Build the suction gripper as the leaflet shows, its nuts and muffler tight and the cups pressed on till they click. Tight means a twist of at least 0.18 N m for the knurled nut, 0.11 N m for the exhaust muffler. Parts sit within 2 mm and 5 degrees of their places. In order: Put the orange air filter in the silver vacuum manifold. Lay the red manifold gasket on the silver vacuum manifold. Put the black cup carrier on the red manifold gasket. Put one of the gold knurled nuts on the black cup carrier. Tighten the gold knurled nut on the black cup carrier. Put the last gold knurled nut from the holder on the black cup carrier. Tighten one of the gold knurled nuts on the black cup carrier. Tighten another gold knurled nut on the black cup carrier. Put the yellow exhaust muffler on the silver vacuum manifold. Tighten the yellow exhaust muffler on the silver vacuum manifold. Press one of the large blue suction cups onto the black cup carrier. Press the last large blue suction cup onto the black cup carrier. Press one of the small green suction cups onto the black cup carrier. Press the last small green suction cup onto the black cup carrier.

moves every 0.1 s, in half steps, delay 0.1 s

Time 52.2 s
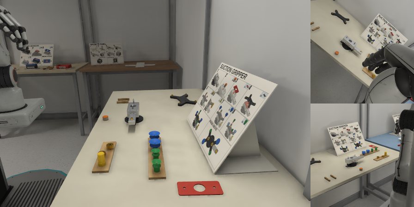C519 R357510450499600500599501516136t521485675i530648677m506649678r482650673l460647646e292464535

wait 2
Ri501500500m501500500r500485502l500497502
Ri503500500m502500500r501441491l502469509
Rm503500500r502416458l509424494
Ri503501500r503428424l511413455
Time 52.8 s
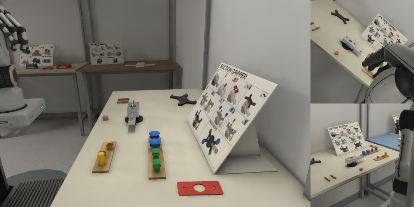C519 R357510450499600500599501516136t521485675i532648677m507649678r483610671l461628653e292464535

Rr501466433l506444432
Rr501493464l502483451
Rr501500491l501500480
R501500502i500499500r501501497l501501493
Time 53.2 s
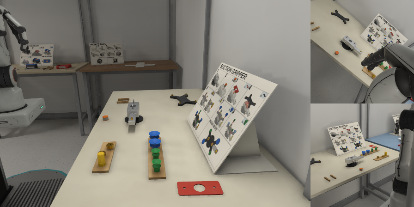C519 R357510450499600500599501516136t521484675i534648677m509649678r485556596l469554591e292464535

R508506504t500502501i500498501m500499500
R518518512500496500500t500507502i500497501m500496500r500501497l501501495
R538536523500494500500t500505502i500498500m500495500r500499500l500501499
R560556534500492500500t500506501i500496500m500495500r500500501
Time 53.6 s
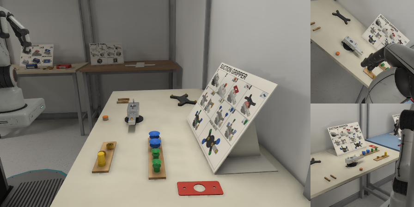C519 R362515452499600500598501519134t521489677i534644679m509646678r486557593l470555584e292464535

R577570541499488498500i500492499m500491500r500500501
R585578546499486496500t500503499i500497499m500495500
R589582548499486496500t500507500i500494500m500491500
R587582549499488496500t500511500i500494500m500489500
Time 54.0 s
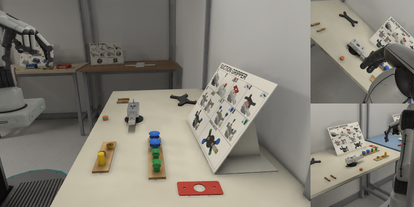C519 R377529460499600500596501527123t521493677i534637678m509639678r486557594l469555585e292464534

R587582549499488496500t500512500i500488500m500488500
R587580549499486496500t500511500i500489500m500488500
R589582548501486494500t500510500i500488500m500488500
R589582548501488494500t500511500i500489500m500490500
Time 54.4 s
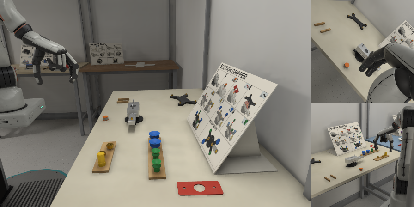C519 R397547471499600500593501537096t521507677i534625678m509624678r486557594l469555585e297464528

R586580547501488494500t500510500i500488500m500488500
R585580548499486496500t500509500i500490500m500495500
R585582548499486496500t500510500i500488500m500492500
R585578546500488493500t500509500i500495500m500494500
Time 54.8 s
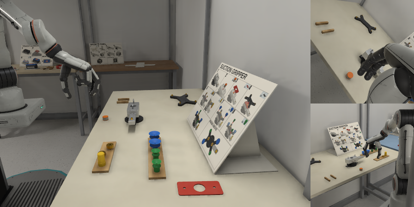C519 R416565481498600500589501546071t521519677i533611678m509612678r486557594l469555585e310467520

R578572543500490493500t500510500i500495500m500489500
R565560538501490494500t500510500i500495500m500495500
R548542527501492494500t500508500m500495500
R530526516t500504500i500495500m500495500
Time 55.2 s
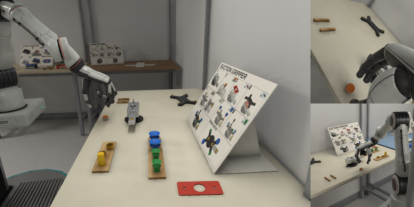C519 R432580490500600501584500554050t521532677i533603678m509603678r486557594l469555585e324472514

R514514510499498496500t500502499i500498499m500497499
R505504504t501512497i499493499m500493498r500500497l501500497
Rt500503500i500498500m500499500r500500499l501500500
Rt500509498i500495499m500495499r500500497l501500498
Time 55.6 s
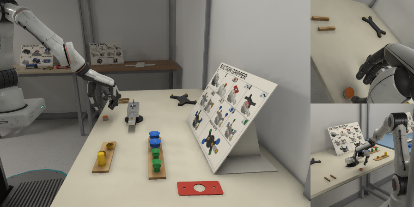C519 R435583492501600500584499555036t522540675i533597677m508597677r486557592l470556583e328474513

Rt499494501i501502500m500502501r500500502l500500501
Ri500501501m500501501l500500501
hold
R497498499t500497501
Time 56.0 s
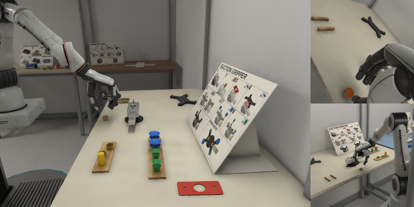C519 R435583491502600500584498555039t521537676i534597678m509598678r486557593l470555584e328474513

hold
hold
R497502502
R495524506
R493546507
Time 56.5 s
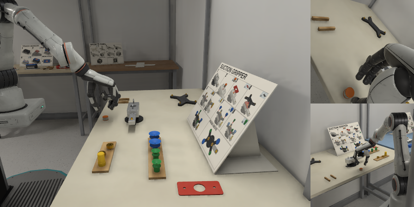C519 R435584492502600500584498555041t521535677i533597678m509598678r486557594l470555585e328474513

R495552506
R497540502
R498524501
hold
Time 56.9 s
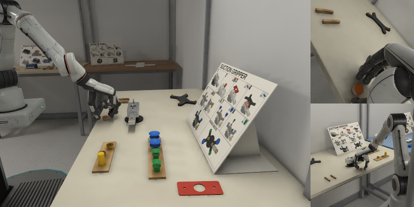C519 R434594492501600501584499555041t521535677i533597678m509598678r486557594l470555585e331476511

hold
Rt500503500i500496500m500497500
Rt500506500i500494500m500495500
Ri500493500m500495500
Rt500505500i500493500m500495500
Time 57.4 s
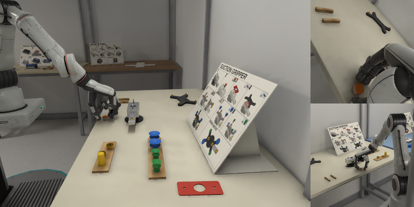C519 R434595492502600501584498555036t521538677i533594679m508595678r486557594l470555585e332476511

Rt500504500i500493500m500495500
Rt500504500i500493500m500495500
Rt500504500i500493500m500494500
Rt500499500i500498499m500495500
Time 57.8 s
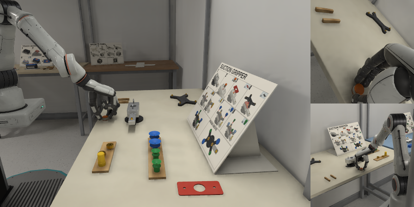C519 R434595492502600500584498555023t521543677i534585679m508588678r486557594l470555585e332476511

Rm500494500
Rt501505499i500495499m500499499
Rt501511498i499493499m500498499r500500498l501500498
Rt501515497i499492499m500498498r500500496l501501496
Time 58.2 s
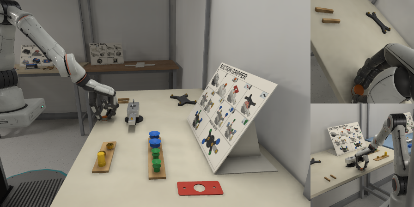C519 R434594492502600500584498555022t521541677i534584678m508584679r486557594l470555585e332476511

Rt501513497i499493498m500496498r500500496
Rr500500496l501501496
R498496501i498492497r500500496l501501496
R498490501r500500496
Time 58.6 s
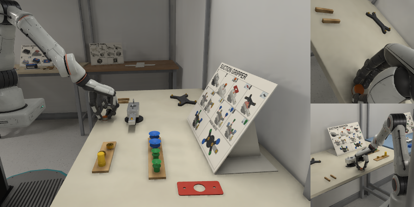C519 R434594492502600501584498555019t521544677i535583679m509585678r486557589l470556581e332476511

R498482501t502512497r500501496l500501497
R503474501r500501496l500501497
R520452501500498500500
R543432499500494500500r499501496l500501497
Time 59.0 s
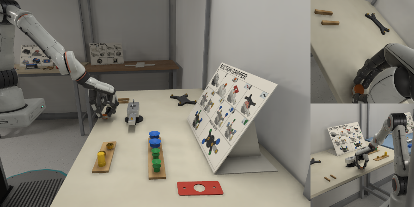C519 R435591492502600500584498555019t520544677i534583679m509585678r486558584l470558576e330475512

R572424499500488500500t503513496l500501497
R594428498501486502500t503514496m500495498r499502498
R597440496501486502500t503515496i498491497r500502499
R590450496502486499500i498490497m500494498r500502499
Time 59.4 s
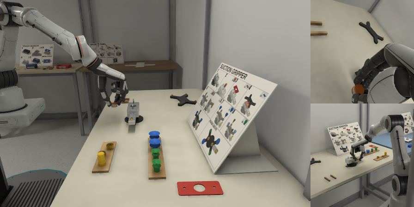C519 R450576492501600501579499561019t521544677i534583679m509585678r486559580l469559573e338480510

R575474496501490497500r500502499
R559508498501492497500
R536526499
R514516500
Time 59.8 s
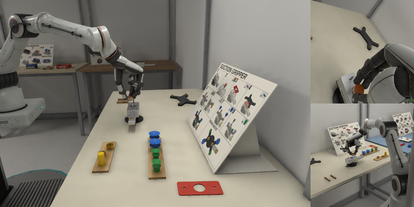C519 R467571491500600501573499568019t521544677i534583679m509585678r486561580l469559572e352493506

hold
hold
hold
R500512500499500498500
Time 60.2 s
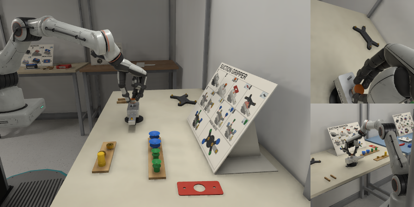C519 R469573491501600501573498568019t521544677i534583679m509585678r486561580l469559572e354495505

R500524500
R500526500
R498516501
hold
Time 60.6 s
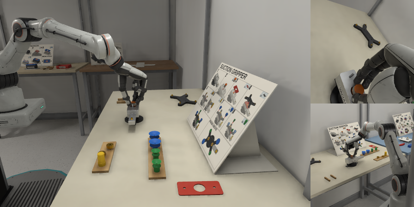C519 R469577491502600501573498568019t521544677i534583679m509585678r486561580l469559572e354496505

hold
R498504501
hold
hold
